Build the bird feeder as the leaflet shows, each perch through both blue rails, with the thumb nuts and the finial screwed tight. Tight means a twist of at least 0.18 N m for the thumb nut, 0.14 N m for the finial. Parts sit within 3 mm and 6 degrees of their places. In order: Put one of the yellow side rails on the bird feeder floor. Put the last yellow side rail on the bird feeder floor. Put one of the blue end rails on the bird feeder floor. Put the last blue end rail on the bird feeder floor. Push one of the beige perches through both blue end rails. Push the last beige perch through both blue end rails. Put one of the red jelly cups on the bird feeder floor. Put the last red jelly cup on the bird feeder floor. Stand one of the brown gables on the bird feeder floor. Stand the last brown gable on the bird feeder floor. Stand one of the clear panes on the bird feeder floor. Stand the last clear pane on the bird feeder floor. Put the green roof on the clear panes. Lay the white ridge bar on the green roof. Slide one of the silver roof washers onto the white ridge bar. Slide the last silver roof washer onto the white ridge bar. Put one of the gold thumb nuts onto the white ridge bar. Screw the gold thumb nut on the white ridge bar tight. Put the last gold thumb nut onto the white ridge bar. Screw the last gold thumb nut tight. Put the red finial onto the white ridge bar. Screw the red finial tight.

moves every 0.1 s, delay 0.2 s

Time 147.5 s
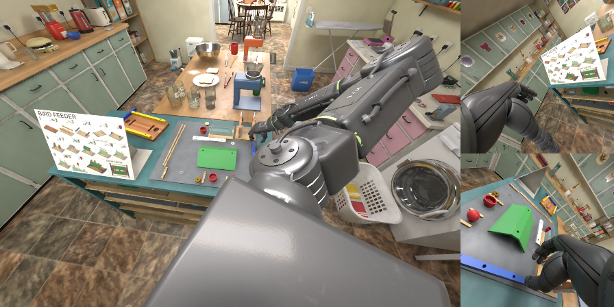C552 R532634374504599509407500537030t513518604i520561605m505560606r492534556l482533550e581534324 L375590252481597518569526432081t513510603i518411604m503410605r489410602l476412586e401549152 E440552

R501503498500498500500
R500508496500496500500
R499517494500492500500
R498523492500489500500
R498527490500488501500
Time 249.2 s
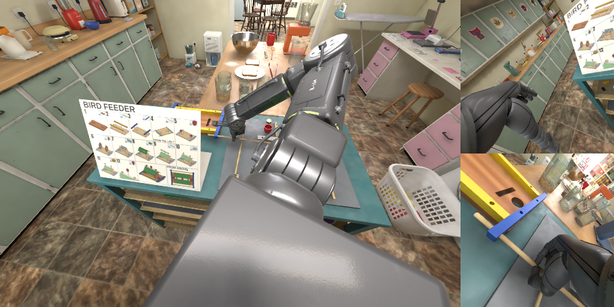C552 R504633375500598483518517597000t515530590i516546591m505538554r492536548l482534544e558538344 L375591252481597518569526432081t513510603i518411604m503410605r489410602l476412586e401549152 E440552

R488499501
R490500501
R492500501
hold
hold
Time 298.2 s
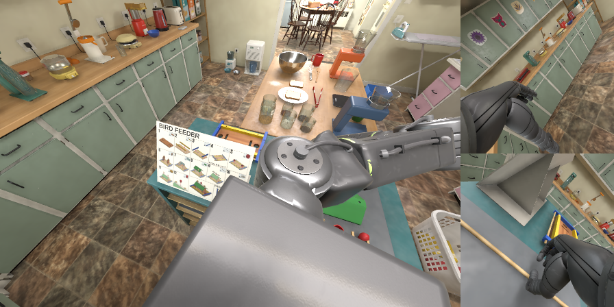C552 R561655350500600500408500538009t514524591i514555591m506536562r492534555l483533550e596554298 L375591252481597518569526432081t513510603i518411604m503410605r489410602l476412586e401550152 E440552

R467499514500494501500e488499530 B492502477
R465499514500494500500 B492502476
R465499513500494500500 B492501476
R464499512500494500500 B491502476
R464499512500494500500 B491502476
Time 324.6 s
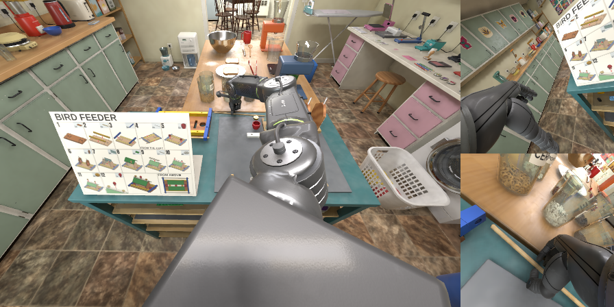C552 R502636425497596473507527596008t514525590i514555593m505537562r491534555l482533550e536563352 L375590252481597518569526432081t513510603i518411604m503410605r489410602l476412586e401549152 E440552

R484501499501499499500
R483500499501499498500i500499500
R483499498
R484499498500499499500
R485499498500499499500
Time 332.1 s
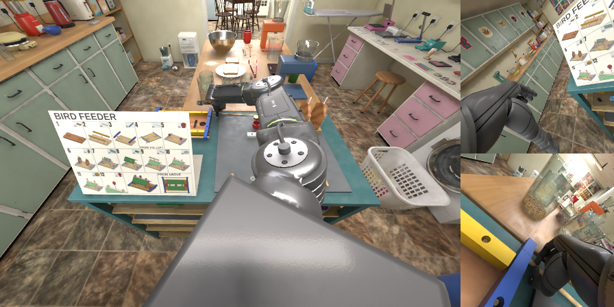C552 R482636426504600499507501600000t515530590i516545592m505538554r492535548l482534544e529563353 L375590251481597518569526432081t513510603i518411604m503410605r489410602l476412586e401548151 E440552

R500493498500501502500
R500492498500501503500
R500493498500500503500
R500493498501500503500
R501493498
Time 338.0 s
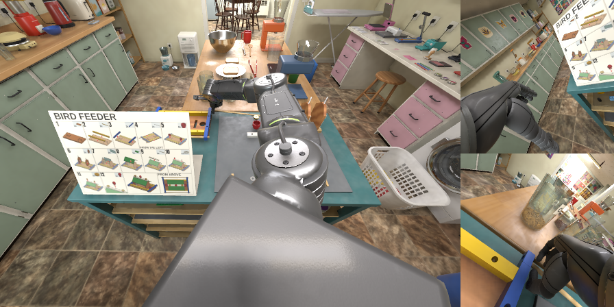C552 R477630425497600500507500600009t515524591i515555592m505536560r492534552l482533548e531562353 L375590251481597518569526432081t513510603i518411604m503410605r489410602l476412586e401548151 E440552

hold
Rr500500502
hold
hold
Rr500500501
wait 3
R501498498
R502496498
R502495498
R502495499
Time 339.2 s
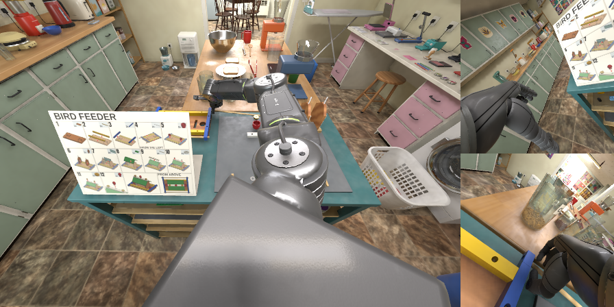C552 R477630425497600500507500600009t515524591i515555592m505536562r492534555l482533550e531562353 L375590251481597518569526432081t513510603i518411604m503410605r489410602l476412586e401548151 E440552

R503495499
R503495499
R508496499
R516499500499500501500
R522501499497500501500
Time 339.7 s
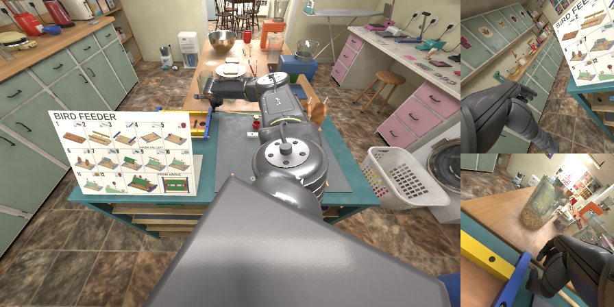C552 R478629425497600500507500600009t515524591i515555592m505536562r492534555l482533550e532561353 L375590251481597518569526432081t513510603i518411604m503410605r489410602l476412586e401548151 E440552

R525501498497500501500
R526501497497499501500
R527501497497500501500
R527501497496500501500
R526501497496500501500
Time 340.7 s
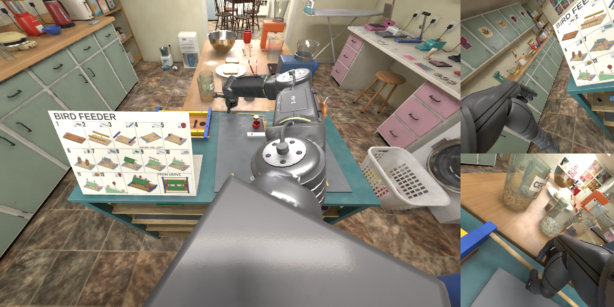C552 R499630424494599491507509599009t515524591i515555592m505536562r492534555l482533550e546557350 L375590251481597518569526432081t513510603i518411604m503410605r489410602l476412586e401548151 E440552

R519501498
R513501498
R507500498499500500500
hold
hold
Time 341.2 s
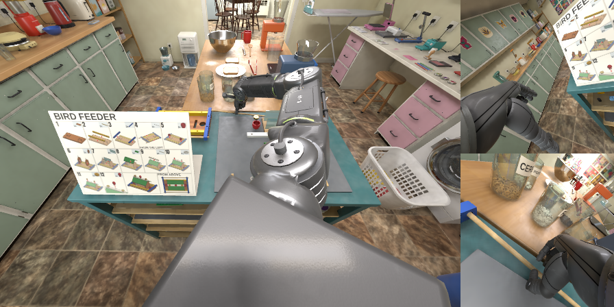C552 R508632423493599488506513599009t515524591i515555592m505536562r492534555l482533550e551556348 L375590251481597518569526432081t513510603i518411604m503410605r489410602l476412586e401548151 E440552

hold
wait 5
R502499499
R504499498500501500500
R506498497499501500500
R508498496
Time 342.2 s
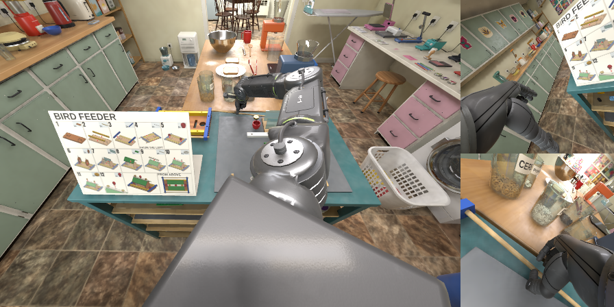C552 R509632423493599487506514599009t515524591i515555592m505536562r492534555l482533550e551556348 L375590251481597518569526432081t513510603i518411604m503410605r489410602l476412586e401548151 E440552

R510499495498501501500
R511499495
R510500495498502500500
R509500495
R507501497499501500500
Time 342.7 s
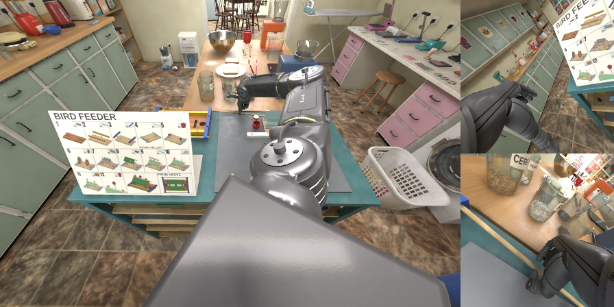C552 R513632422492599485507516599009t515524591i515555592m505536562r492534555l482533550e553555347 L375590251481597518569526432081t513510603i518411604m503410605r489410602l476412586e401548151 E440552

R505501498
R503502499
R503502499
hold
hold
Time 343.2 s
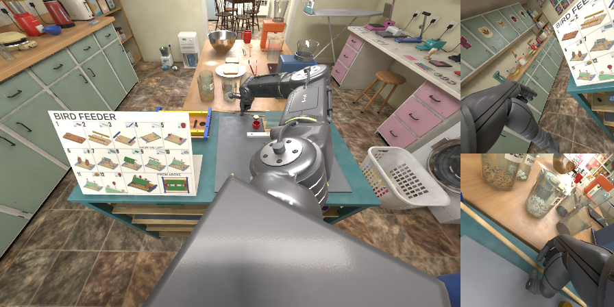C552 R515633421492598484508517598009t515524591i515555592m505536562r492534555l482533550e554554347 L375590251481597518569526432081t513510603i518411604m503410605r489410602l476412586e401548151 E440552

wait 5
R501500500
R501501500
R501501500
hold
hold
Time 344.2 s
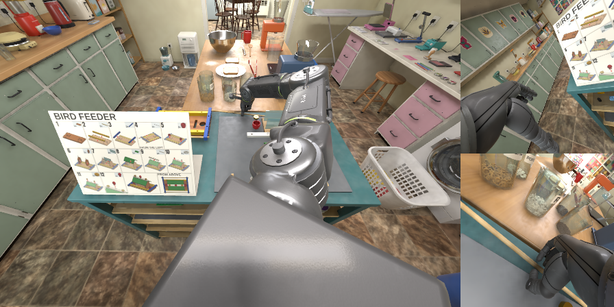C552 R516634422492598484508517598009t515524591i515555592m505536562r492534555l482533550e554554347 L375590251481597518569526432081t513510603i518411604m503410605r489410602l476412586e401548151 E440552

hold
Rt500505500i500494500
hold
hold
Ri501494500
Ri501494500
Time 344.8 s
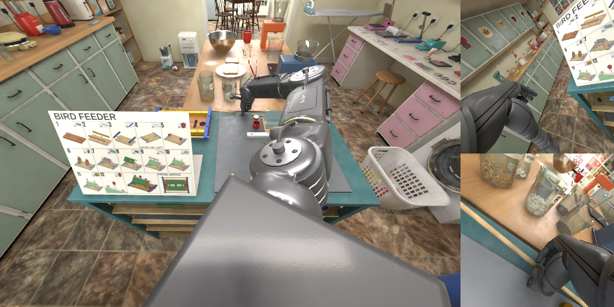C552 R516634422492598484508517598003t515528591i515550592m505536562r492534555l482533550e554555347 L375590251481597518569526432081t513510603i518411604m503410605r489410602l476412586e401548151 E440552

Rt500501500i501494499
Rt500503500i500499499
Rt500501499i500498498
Rt501504497i501495497m500500498r500500498l501500499
Rm500500497l501500498
Rt500504498r500500497
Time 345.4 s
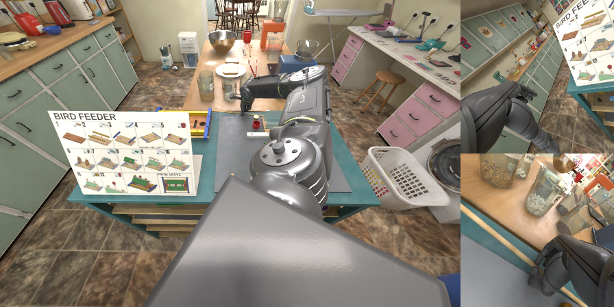C552 R516634422492598484508517598000t515529591i516546592m506536562r492534555l482533550e554555347 L375590251481597518569526432081t513510603i518411604m503410605r489410602l476412586e401548151 E440552

Rm500500497l500500498
Rm500500497r500500498l500500498
Rr500500498
Rm500500497r500500498l500500498
hold
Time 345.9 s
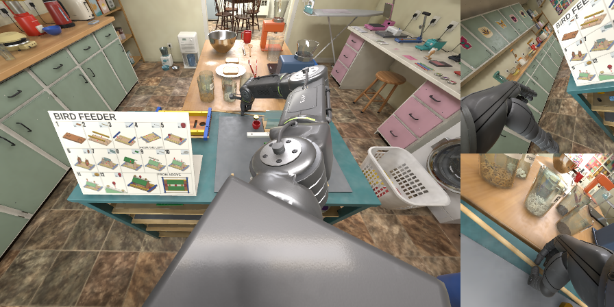C552 R516634422492598484508517598000t515529590i516545592m506537558r492533552l482533547e554555347 L375590251481597518569526432081t513510603i518411604m503410605r489410602l476412586e401548151 E440552

hold
Rm500501498r500501498l500501499
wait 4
Rr500501499
hold
hold
R499499499
R499498500500499499500
R497497501
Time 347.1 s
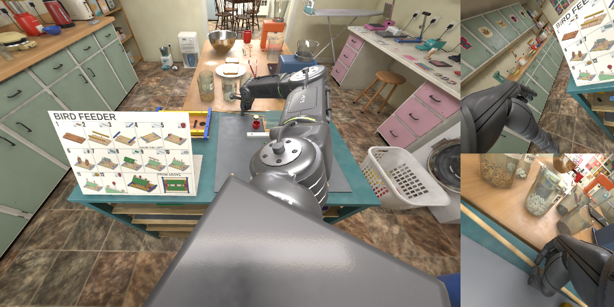C552 R516634422492598484508517598000t515529590i516545592m506538554r492535548l482534544e554555347 L375590251481597518569526432081t513510603i518411604m503410605r489410602l476412586e401548151 E440552

R497496502500499498500
R496496502500499498500
R496496503500498498500
R496496503500498498500
R495496502500498498500
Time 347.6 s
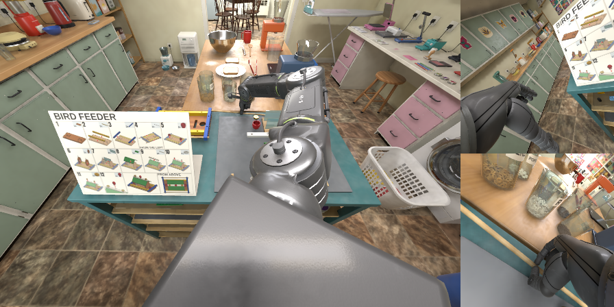C552 R515633423494598483507517598000t515529590i516545592m506538554r492535548l482534544e552555348 L375590251481597518569526432081t513510603i518411604m503410605r489410602l476412586e401548151 E440552

R496496502500498498500
R496496502500498498500
R493497502
R488497500
R485497499
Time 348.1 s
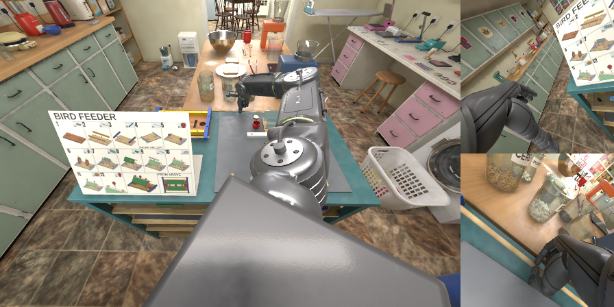C552 R513632424498598483505517598000t515529590i516545592m506538554r492535548l482534544e550556349 L375590251481597518569526432081t513510603i518411604m503410605r489410602l476412586e401548151 E440552

R483497499
R484498499
R484499499
R484500499
R484499499
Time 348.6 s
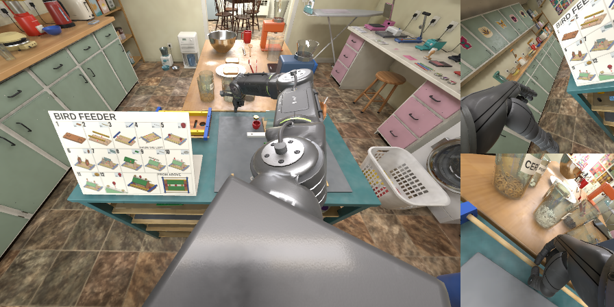C552 R506631425498598483505517598000t515529590i516545592m506538554r492535548l482534544e546558350 L375590251481597518569526432081t513510603i518411604m503410605r489410602l476412586e401548151 E440552

R483499499
R483499499
R483499499e485501504
R484499499
R484498499500500499500
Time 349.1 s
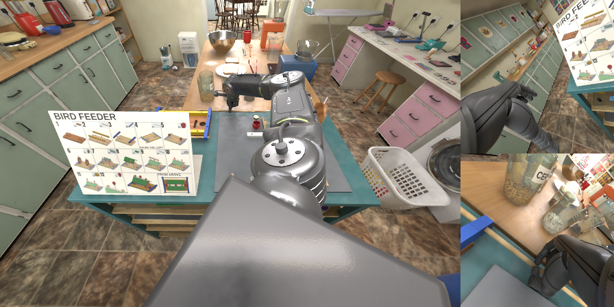C552 R498632425498598483505518598000t515529590i516545592m506538554r492535548l482534544e541559351 L375590251481597518569526432081t513510603i518411604m503410605r489410602l476412586e401548151 E440552

R484499499
R484499499
R485499500
R487499499
R490499499
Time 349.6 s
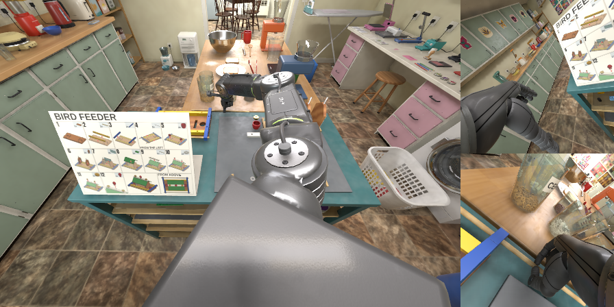C552 R491632425499598482505518598000t514529590i516545592m506538554r492535548l482534544e535560352 L375590251481597518569526432081t513510603i518411604m503410605r489410602l476412586e401548151 E440552

hold
hold
R500498499
hold
hold
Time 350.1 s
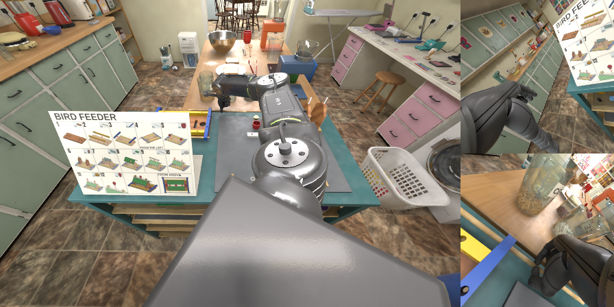C552 R488632425499598482505518598000t514529590i516545592m506538554r492535548l482534544e532561352 L375590251481597518569526432081t513510603i518411604m503410605r489410602l476412586e401548151 E440552

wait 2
R499499498
R498498498t502504498
R496498498
R494498498
R493498497501499500500
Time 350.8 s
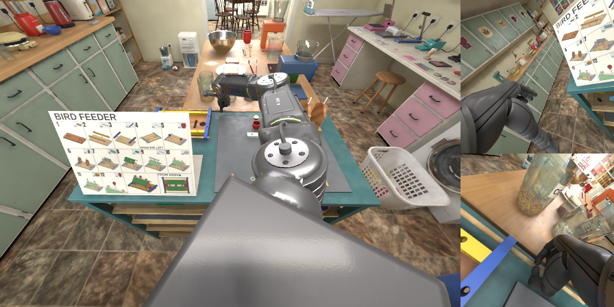C552 R487632425499598482505518598000t514529590i516545592m506538554r492535548l482534544e532561352 L375590251481597518569526432081t513510603i518411604m503410605r489410602l476412586e401548151 E440552

R493497497
R493497497
R493497498
R492498498
R492499499
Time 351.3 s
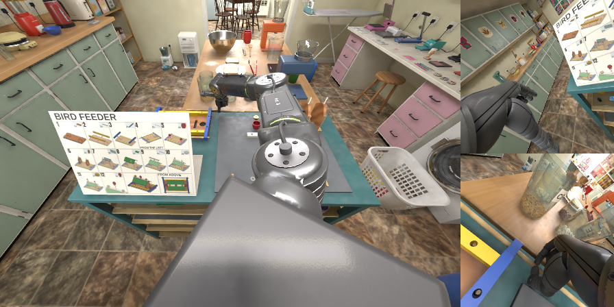C552 R485631425499599483504517598000t515529590i516545592m506538554r492535548l482534544e531561353 L375590251481597518569526432081t513510603i518411604m503410605r489410602l476412586e401548151 E440552

R492500499
R493500499
R493499498
R493499498
R494499499
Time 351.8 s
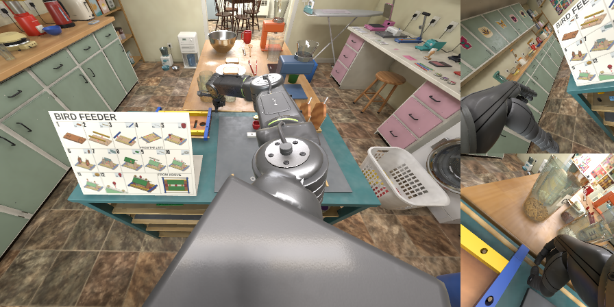C552 R481631425499599483504517598000t516529590i516545592m506538554r492535548l482534544e528562353 L375590251481597518569526432081t513510603i518411604m503410605r489410602l476412586e401548151 E440552

R495499499
hold
hold
R500499499
hold
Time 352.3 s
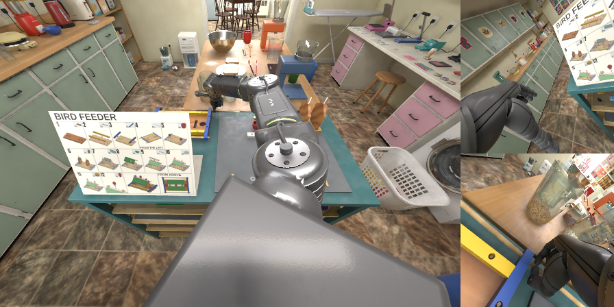C552 R478631425499599483504517598000t516529590i516545592m506538554r492535548l482534544e525562353 L375590251481597518569526432081t513510603i518411604m503410605r489410602l476412586e401548151 E440552

hold
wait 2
Rt500502499i500498499
Rt500500501i500499500
Rt500499500i500501500
Rt500498500i500502500
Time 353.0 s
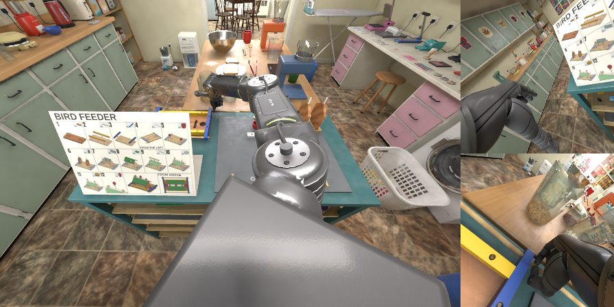C552 R478631425499599483504517598000t515529590i516545592m506538554r492535548l482534544e525563353 L375590251481597518569526432081t513510603i518411604m503410605r489410602l476412586e401548151 E440552

Rt500497500i500503500
Rt500497500i500503500
Rt500495500i499508500m500499503r500499502l500500501
Rt500497500m500499506r500499504l500500503
Rt499499500m500499506r500499503l500499503
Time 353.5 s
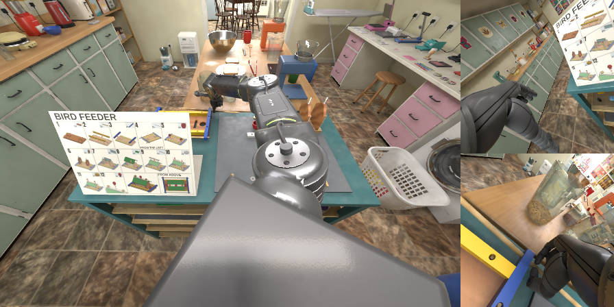C552 R478631425499599483504517598004t515526591i516548592m506538554r492535548l482534544e525563353 L375590251481597518569526432081t513510603i518411604m503410605r489410602l476412586e401548151 E440552

Rm500500505l500500503
Rm500500503r500500502
Rl500500501
Rl500500501
Rm500500501r500500503l501499502
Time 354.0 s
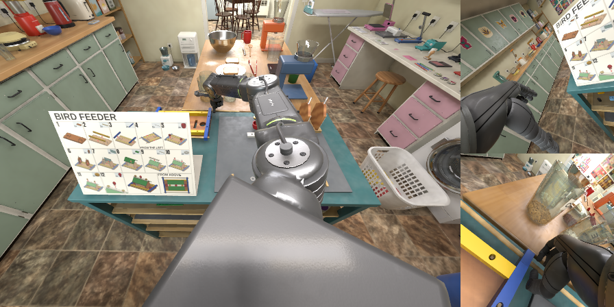C552 R478631425499599483504517598009t514524591i515555592m506536561r492534552l482534548e525563353 L375590251481597518569526432081t513510603i518411604m503410605r489410602l476412586e401548151 E440552

hold
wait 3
R500498498
R501496498
R502494498
R502491499
